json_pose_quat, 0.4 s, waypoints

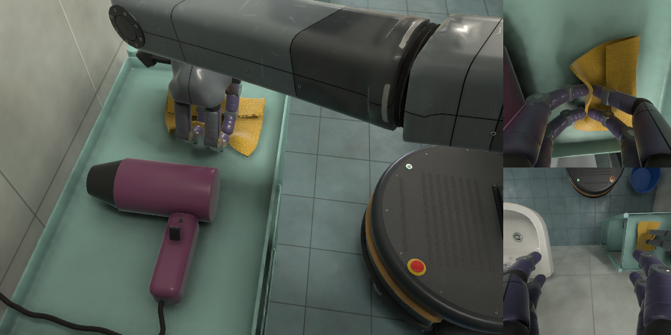R 680 -90 1123, 0 0 -100, 0 100 0, 151, tips 22 -87 176, 22 87 176, -22 87 176, -22 -87 176. L 672 248 820, 0 -2 -100, -12 -99 2, 0, tips 22 13 171, 22 -6 168, -22 -10 170, -22 11 170. Camera 538 698 1356, 9 -58 -81, -99 -15 -1
{"right": {"position": [0.680, -0.090, 1.123], "rotation": [0.000, 0.000, -1.000, 0.000], "gripper": 0.151, "thumb": [0.022, -0.087, 0.176], "index": [0.022, 0.087, 0.176], "middle": [-0.022, 0.087, 0.176], "ring": [-0.022, -0.087, 0.176]}, "left": {"position": [0.672, 0.248, 0.820], "rotation": [0.012, 0.998, -0.061, 0.000], "gripper": 0.000, "thumb": [0.022, 0.013, 0.171], "index": [0.022, -0.006, 0.168], "middle": [-0.022, -0.010, 0.170], "ring": [-0.022, 0.011, 0.170]}}

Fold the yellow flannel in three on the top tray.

{"left": {"position": [0.671, 0.242, 0.819], "rotation": [0.009, 0.998, -0.061, 0.000], "thumb": [0.022, 0.008, 0.171], "index": [0.022, -0.002, 0.169], "middle": [-0.022, -0.001, 0.168], "ring": [-0.022, 0.002, 0.168]}}
